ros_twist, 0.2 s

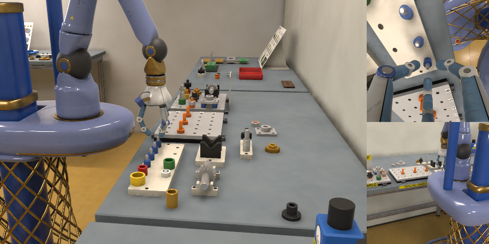R 332 -46 53, 0 0 -100, -64 76 0, 34, tips 0 -25 147, 22 13 146, -22 13 146. Base. Camera 578 -1182 446, -14 94 -30, 99 14 -1

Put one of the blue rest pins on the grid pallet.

twist: {linear: {x: 0.001, y: 0.001, z: -0.023}, angular: {x: 0.00, y: 0.00, z: 0.00}}
gripper: {position: 0.034}
thumb: {thumb_x: 0.000, thumb_y: 0.000, thumb_z: 0.000}
index: {index_x: 0.000, index_y: 0.000, index_z: 0.000}
middle: {middle_x: 0.000, middle_y: 0.000, middle_z: 0.000}
cmd_vel: {linear: {x: 0.000, y: 0.000}, angular: {z: 0.00}}
